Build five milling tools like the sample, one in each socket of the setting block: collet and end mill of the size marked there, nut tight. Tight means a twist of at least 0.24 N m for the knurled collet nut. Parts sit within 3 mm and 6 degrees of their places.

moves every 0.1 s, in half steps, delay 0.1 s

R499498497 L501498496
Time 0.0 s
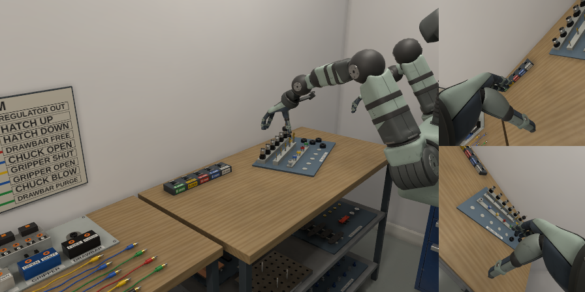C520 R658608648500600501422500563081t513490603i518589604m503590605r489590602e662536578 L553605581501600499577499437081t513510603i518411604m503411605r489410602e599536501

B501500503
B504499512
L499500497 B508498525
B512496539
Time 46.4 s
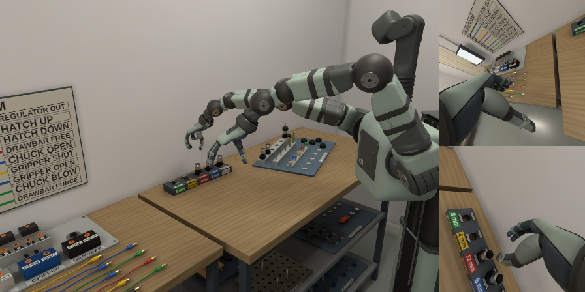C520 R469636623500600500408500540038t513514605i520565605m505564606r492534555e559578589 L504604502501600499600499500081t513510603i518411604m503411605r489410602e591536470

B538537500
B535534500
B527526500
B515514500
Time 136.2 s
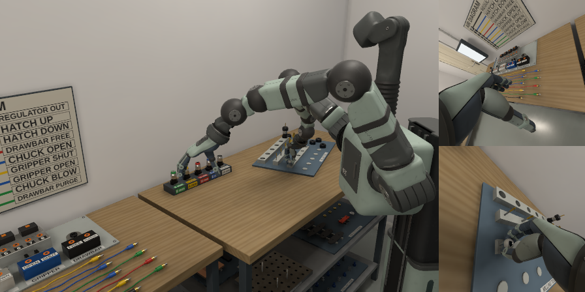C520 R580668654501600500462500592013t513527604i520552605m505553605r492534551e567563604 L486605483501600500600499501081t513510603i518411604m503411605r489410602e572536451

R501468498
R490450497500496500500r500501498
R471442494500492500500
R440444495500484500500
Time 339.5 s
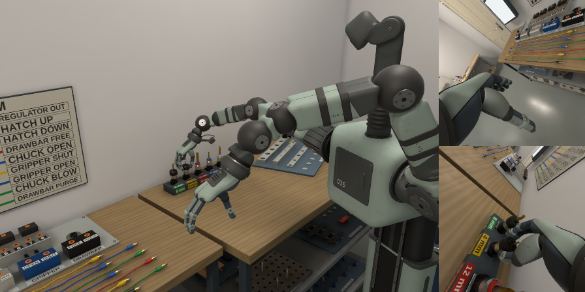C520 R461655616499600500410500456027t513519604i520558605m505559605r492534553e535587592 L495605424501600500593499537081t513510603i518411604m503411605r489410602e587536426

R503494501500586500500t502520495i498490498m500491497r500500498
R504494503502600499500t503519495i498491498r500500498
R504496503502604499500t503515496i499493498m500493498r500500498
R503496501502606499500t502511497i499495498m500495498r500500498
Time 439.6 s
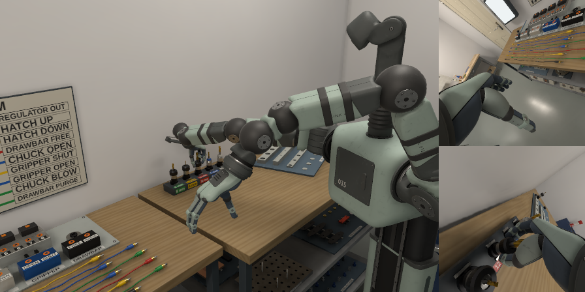C520 R472656627501600500561500579036t508514604i522561605m505565605r492536548e516599564 L496605424501600500593499538081t513510603i518411604m503411605r489410602e588536426

Rt503500500m501499500r500499505
Ri499500500r500499504
Rt501501500
hold
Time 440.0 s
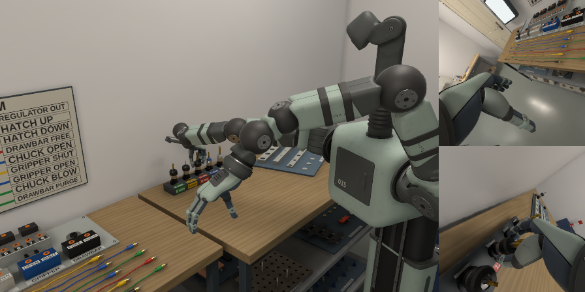C520 R472656627501600500561500579042t512512604i521566605m505567605r492534554e515599564 L496605424501600500593499538081t513510603i518411604m503411605r489410602e588536426

Rr500500501
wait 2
R505498497500482500500
R507496496500464500500
R507494496500446500500
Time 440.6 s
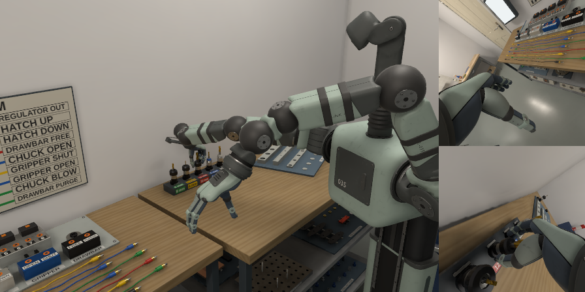C520 R472656627501600500554500584042t512512604i520566605m506567605r492534555e515597564 L496605424501600500593499538081t513510603i518411604m503411605r489410602e588536426

R507496496500436500500
R504498495501438502500
R503498496501452502500t500502500i500498500m500498500
R503498498500472500500t500505500i500495500m500495500
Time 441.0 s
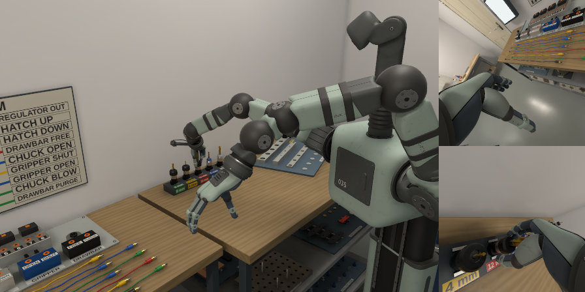C520 R472656627500600500512500599041t512512604i520566605m506566605r492534556e521575568 L496605424501600500593499538081t513510603i518411604m503411605r489410602e588536426

Ri500495500
Rt500504500i500495500m500495500
Rt500504500i500495500m500495500
Ri499500500m500498500
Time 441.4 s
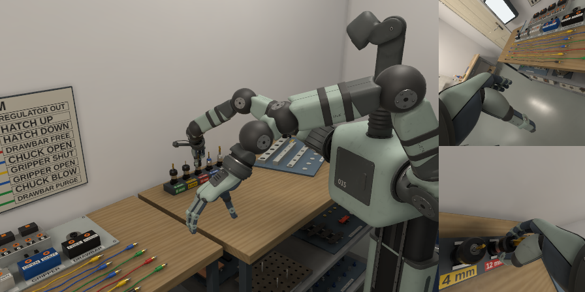C520 R472656627501600500507500600032t513517604i520561605m506561605r492534556e522574568 L496605424501600500593499538081t513510603i518411604m503411605r489410602e588536426

R503496498501500502500t500504500i500501500m500501500
Rt500505499i500495499m500497499
Rt501516496i499489498m499491497r500500498
Rt503525492i498484496m499485495
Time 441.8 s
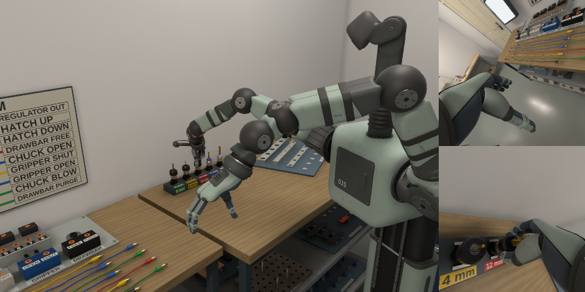C520 R472656627500600501508499600029t513519604i520560605m506561605r492534555e522573568 L496605424501600500593499538081t513510603i518411604m503411605r489410602e588536426

R502498499500504500500t503527490i498484495m499485494r500500497
R504498500500522500500t503528489i498484495m500485494
R504496500500540500500t504528490r500500498
R504496500502550499500r500500498
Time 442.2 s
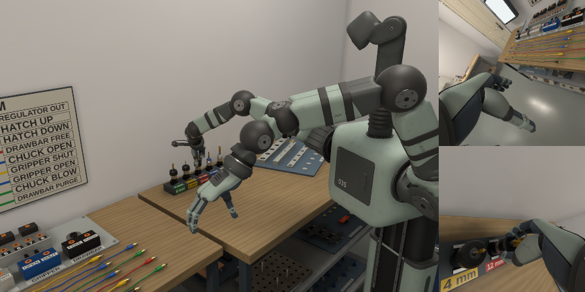C520 R472656627500600501517499598026t511520604i521558605m505559605r492534552e521575568 L496605424501600500593499538081t513510603i518411604m503411605r489410602e588536426

R504498500502552499500m499485495r500500498
R504496500500552500500t509529489r500500498e479596482
R506496499500548500500
R508496498500534500500t514529489i497487496m499484494r500500498
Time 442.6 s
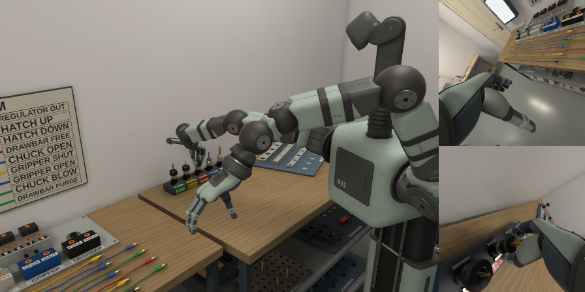C520 R472656627501600500551499586025t505521603i521556605m506559605r492534550e516591563 L496605424501600500593499538081t513510603i518411604m503411605r489410602e588536426

R508496498500518500500
R508496498500508500500t517529489r500501498
hold
hold
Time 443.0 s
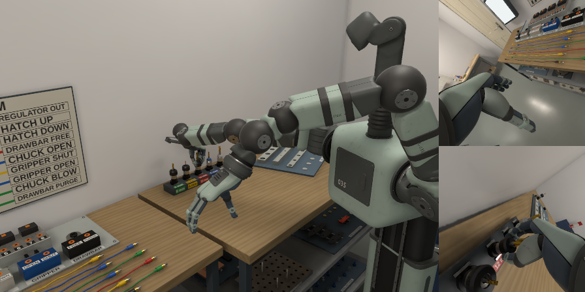C520 R472656627501600501560499580025t505521604i521557605m506559605r492535548e515600564 L496605424501600500593499538081t513510603i518411604m503411605r489410602e588536426

Rt518529489i497486496r500501499
Rt514523493i498489497m498487495
Rt505508499i499496499m499496499
Rt499500500i500500499m501500500r500499501
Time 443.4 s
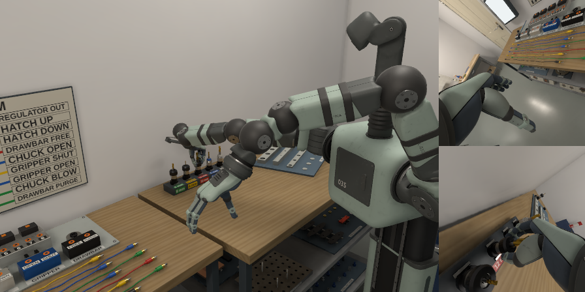C520 R472656627501600501560499580026t505520604i521557605m506559605r492536547e515600564 L496605424501600500593499538081t513510603i518411604m503411605r489410602e588536426

Rt499500500i500501500m501501500
Rt501500500i500501500m500501500
Rt501500500i500501500m500501500
Rt501498500i500503500m500503500
R505498497t504493500i500507500m500506500r500500502
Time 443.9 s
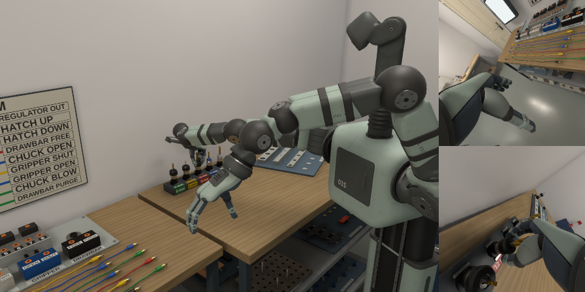C520 R472656627501600501561499579030t504518604i521559605m507561606r492535548e515600564 L496605424501600500593499538081t513510603i518411604m503411605r489410602e588536426

Rt507492500i499507500m499506500r500499505
Rt506496500m499503499
Rt504500500r500500505
hold
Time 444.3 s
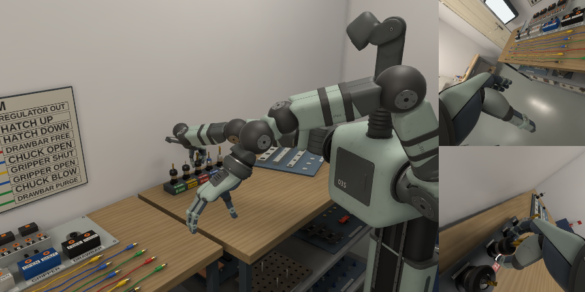C520 R472656627501600501561499579043t510511604i520566605m506567605r492534552e515600564 L496605424501600500593499538081t513510603i518411604m503411605r489410602e588536426

Rt502501500
Rr500500501
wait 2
R503498498498484501500
R503498498498466501500
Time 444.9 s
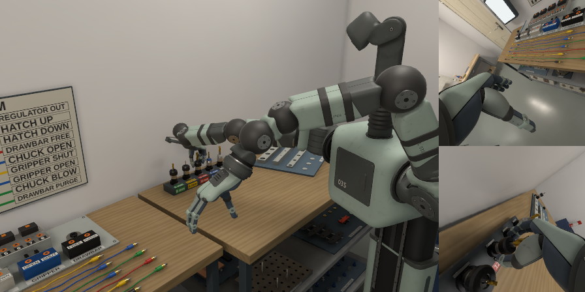C520 R472656627501600501561499579042t513512604i520566605m506567605r492534555e515600564 L496605424501600500593499538081t513510603i518411604m503411605r489410602e588536426

R505496497501448502500
R507496496501440502500
R504496495500442500500
R503498496500456500500t500502500i500499500m500499500
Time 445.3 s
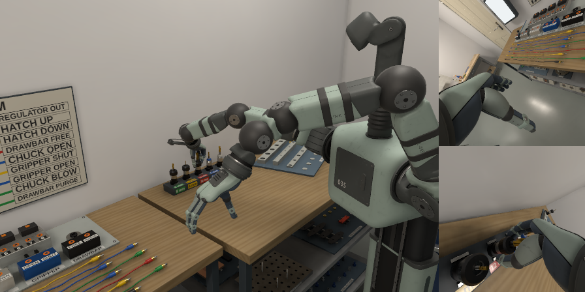C520 R472656627501600500532500595042t513512604i520566605m506567605r492534555e518583566 L496605424501600500593499538081t513510603i518411604m503411605r489410602e588536426

R501498497501476502500t500505500i500495500m500496500
hold
R502498499500498500500t500504500i500496500m500496500
Rt500503500i500496500m500496500
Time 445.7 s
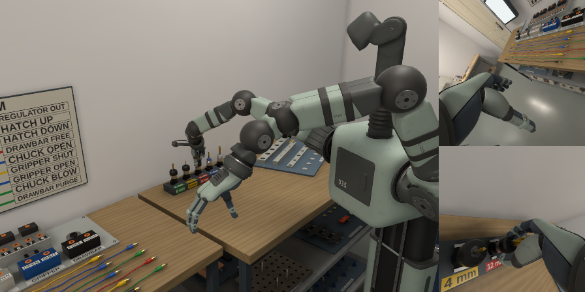C520 R472656627500600500512500599035t513516604i520563605m506564605r492534555e522575569 L496605424501600500593499538081t513510603i518411604m503411605r489410602e588536426

Rt500503500i500496500m500496500
Rt500503500i500496500m500501500
Rt500503500i500501500
Rt500509499i499496499m499495499
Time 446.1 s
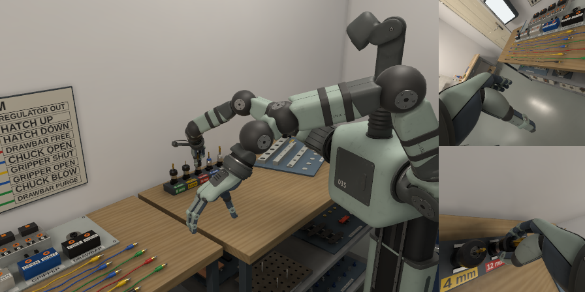C520 R472656627501600500511500599030t513518604i520559605m506562605r492534555e522575569 L496605424501600500593499538081t513510603i518411604m503411605r489410602e588536426

Rt501519495i499490498m499489497r500500498
R504498500500504500500t503527490i498484495m499485495
R504496500502520499500r500500497
R505496502502536499500t503527490i498484496m500485495
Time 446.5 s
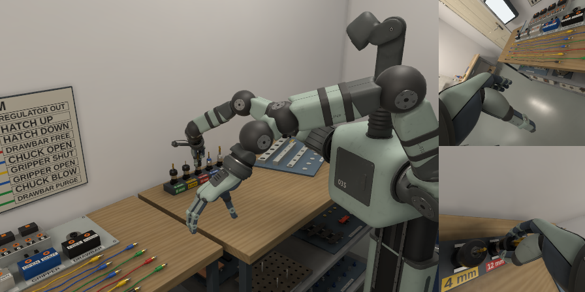C520 R472656627501600500512500599026t513521604i520559605m505561605r492534554e522576569 L496605424501600500593499538081t513510603i518411604m503411605r489410602e588536426

R505496502502546499500i498485496r500500498
R507498501500550500500r500500498
R507498501501550502500
R509498500501546502500t511528490r500500498
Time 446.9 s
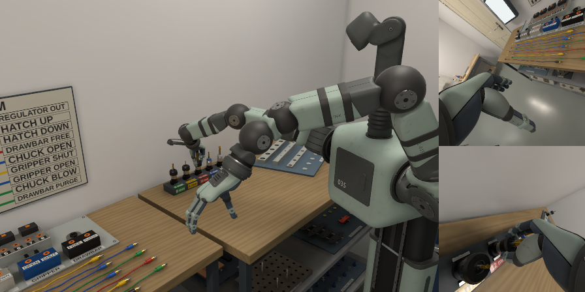C520 R472656627501600500541499591025t507521604i521557605m505560605r492534551e516589564 L496605424501600500593499538081t513510603i518411604m503411605r489410602e588536426

R510496497500532500500
R510496497499518498500t516528489i497488496m499484494r500500498
hold
Rt518528489r500501499
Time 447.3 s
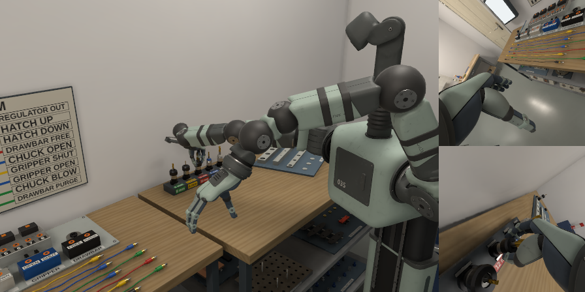C520 R471656627501600500560499580024t504521603i521555605m506561605r492534549e516601564 L496605424501600500593499538081t513510603i518411604m503411605r489410602e588536426

hold
Rt519528489r500501499
Rt514522493i497490497m499488496
Rt505508499i499497499m499496499
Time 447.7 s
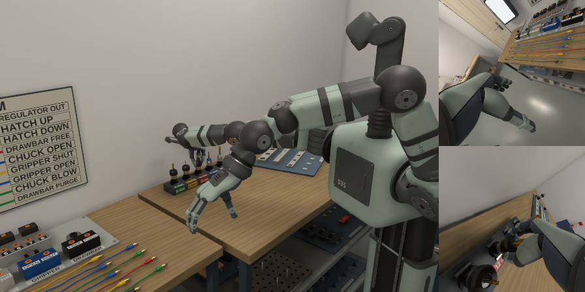C520 R471656627501600500560499580024t505521603i522556605m506561605r492535548e516602564 L496605424501600500593499538081t513510603i518411604m503411605r489410602e588536426

Rt499500500i500501500m500501500r500499501
R510496497t500499500
Rm500501500
Rt501500500i499500500m500501500
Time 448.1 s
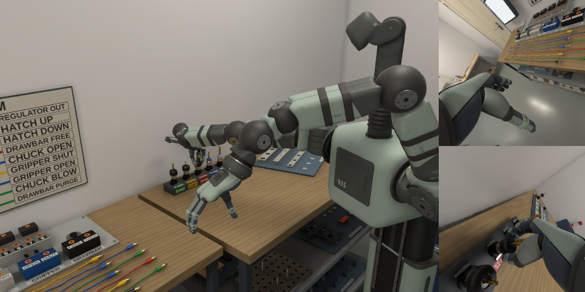C520 R472656627501600500561499580028t504519604i522558605m506562605r492534548e516602565 L496605424501600500593499538081t513510603i518411604m503411605r489410602e588536426

Rt500498500i500502500m500503500
Rt503493500i499507500m500506500r500500502
Rt506492500i499509500m500506500r500500504
Rt506495501i498506500r500499505
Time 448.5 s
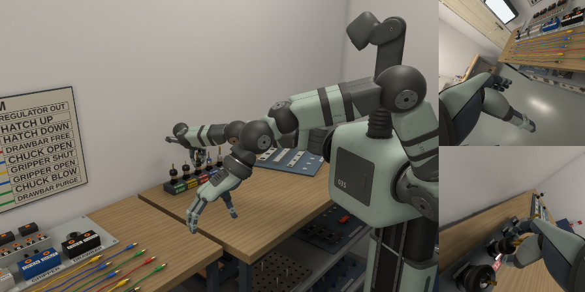C520 R472656627501600500561499579037t506515604i522563605m506566605r492534549e516602564 L496605424501600500593499538081t513510603i518411604m503411605r489410602e588536426

Rt505499501i499502500m499500500r500500504
Rm499498500r500500503
hold
hold
R505480497r500500501
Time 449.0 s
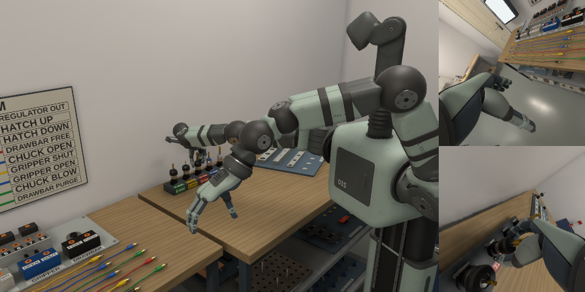C520 R472656627501600500561499579042t512512605i520566605m505567605r492534555e516602565 L496605424501600500593499538081t513510603i518411604m503411605r489410602e588536426

R505460497
R503438498
R505426497500496500500
R505430497501480502500
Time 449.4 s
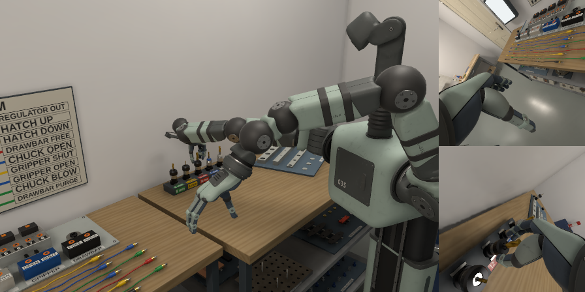C520 R472649627501600500561499579042t512512605i520566605m505567605r492534555e515598564 L496605424501600500593499538081t513510603i518411604m503411605r489410602e588536426

R507444496501464502500
R509464495500450500500
R510482494499442498500
R510490494500436500500
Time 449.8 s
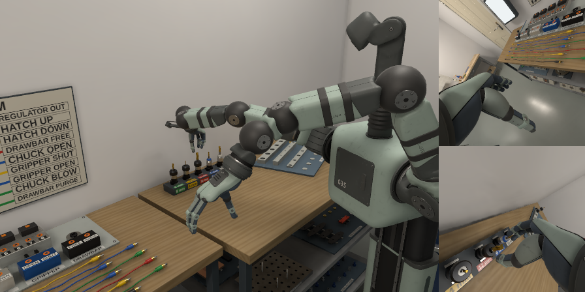C520 R473637627501600500537500593042t512512605i520566605m505567605r492534556e520574565 L496605424501600501593499538081t513510603i518411604m503411605r489410602e588536426

R509490495501426502500
R506490494501416502500
R507490492501416502500
R507492492501424502500
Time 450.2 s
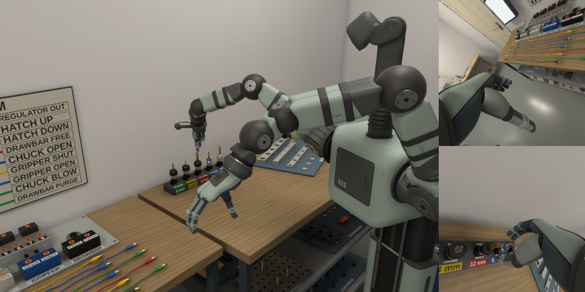C520 R474636626501600501483500599042t512512605i520566605m505567605r492534556e537558576 L496605424501600500593499538081t513510603i518411604m503411605r489410602e588536426

R506494494501442502500
R505496497500462500500e526484510
R503496498500482500500
R502496499500494500500
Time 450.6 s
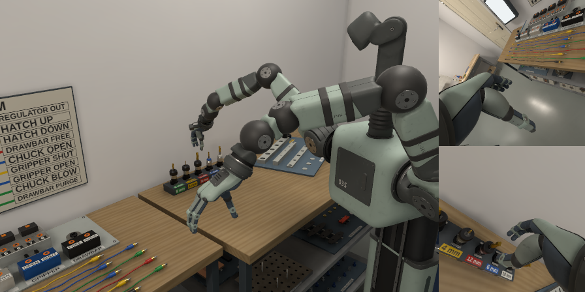C520 R474635625500600501449499586042t512512605i520566605m505567605r492534556e545554580 L496605424501600500593499538081t513510603i518411604m503411605r489410602e588536426

hold
hold
B500500499
B496498490
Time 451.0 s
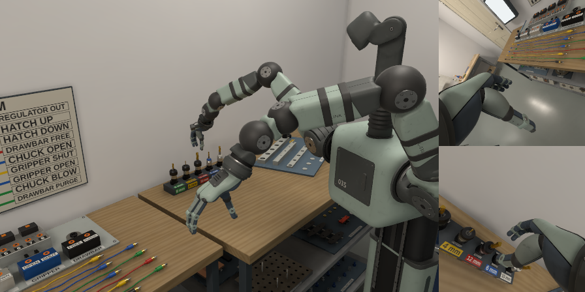C520 R474635625500600501447499585042t512512605i520566605m505567605r492534556e545553580 L496605424501600500593499538081t513510603i518411604m503411605r489410602e588536426

B489494474
R505498501 B482490456
B477488443
B474487436
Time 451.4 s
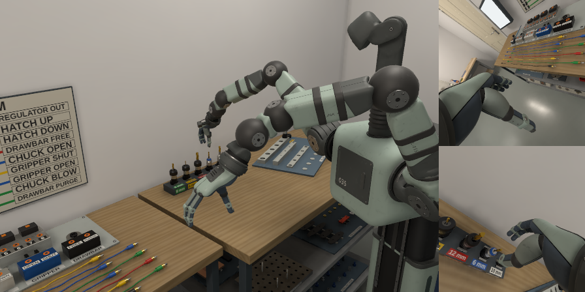C520 R486635638501600502453499588042t512512605i520566605m505567605r492534556e554553589 L494605435501600501595498531081t513510603i518411604m503411605r489410602e587536432

B474487437
B478488445
B484491459
B492495478
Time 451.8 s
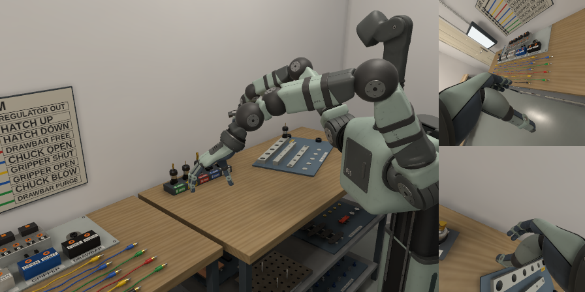C520 R523635670500600501469499595042t512512605i520566605m505567605r492534556e580553608 L495604469501600500599499514081t513510603i518411604m503411605r489410602e584536448

B496497487
B494494480
B489489463
R512502508499500501500 B483483448
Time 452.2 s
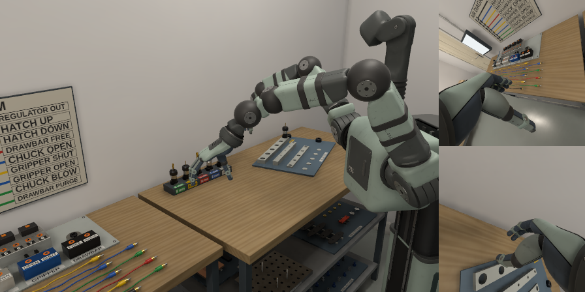C520 R534635677501600502475499597042t512512605i520566605m505567605r492534556e589553613 L493605478502600501600498508081t513510603i518411604m503411605r489410602e582536453

B479480438
B478479436
B481481440
B485485452
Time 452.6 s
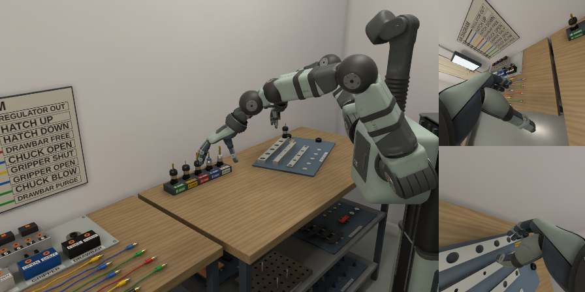C520 R573636701500600500492500600042t512512605i520566605m505567605r492534556e615553627 L500604512501600500600499491081t513510603i518411604m503411605r489410602e582536471

B491491469
B496497488
hold
hold
